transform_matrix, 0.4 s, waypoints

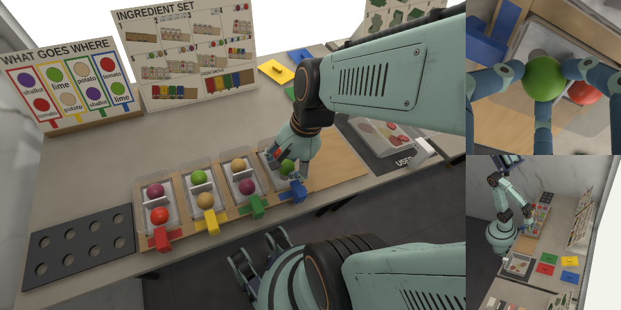R 204 -71 69, 0 1 -100, 98 -17 0, 38, tips 0 -28 146, 24 12 146, -23 13 146. Base. Head -29 57. Camera 40 176 528, 47 -26 -84, -48 -88 0
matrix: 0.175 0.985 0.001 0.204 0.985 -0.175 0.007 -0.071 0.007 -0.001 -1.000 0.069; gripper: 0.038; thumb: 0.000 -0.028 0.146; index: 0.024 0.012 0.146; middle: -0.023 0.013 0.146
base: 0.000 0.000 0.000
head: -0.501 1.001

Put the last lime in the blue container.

matrix: 0.163 0.987 -0.004 0.204 0.987 -0.163 -0.001 -0.071 -0.002 -0.004 -1.000 0.062; gripper: 0.044; thumb: 0.000 -0.031 0.146; index: 0.026 0.013 0.146; middle: -0.025 0.014 0.146
